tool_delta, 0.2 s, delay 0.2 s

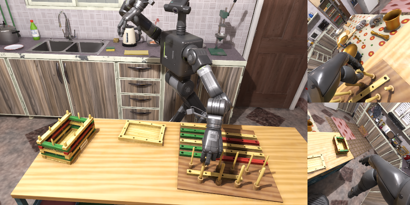R -124 304 1197, 0 100 0, -89 0 -46, 96, tips 15 -12 123, 21 106 124, 4 106 125, -13 107 122, -28 104 102. L 223 656 594, 0 100 0, 23 0 97, 3, tips 15 -36 125, 25 -52 126, 6 -56 126, -10 -41 61, -22 -40 55. Base. Camera 806, 1 54 84, 100 -2 0

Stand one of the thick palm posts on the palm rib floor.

R500500500 L576530449500500518497t501494498i499502499m500504498r500500500l500500501 B500500500
